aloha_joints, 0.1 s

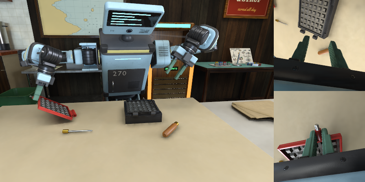R joints 119 83 -82 126 70 -107 110, 412 -478 117, 13 -42 -90, -95 -31 0, 12. L joints -39 131 84 100 -53 74 -138, 500 155 215, -4 -52 -85, 12 84 -52, 43. Torso joints 372. Base. Camera 1166 -177 373, -92 22 -32, 23 97 0
[-0.687, 2.289, 1.465, 1.747, -0.924, 1.296, -2.408, 0.39, 2.082, 1.443, -1.424, 2.197, 1.225, -1.869, 1.928, 0.11, 0.372, 0.000, 0.000, 0.000]

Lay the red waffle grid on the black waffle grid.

[-0.687, 2.288, 1.466, 1.747, -0.923, 1.297, -2.408, 0.39, 2.085, 1.417, -1.416, 2.203, 1.176, -1.873, 1.881, 0.00, 0.371, 0.000, 0.000, 0.000]
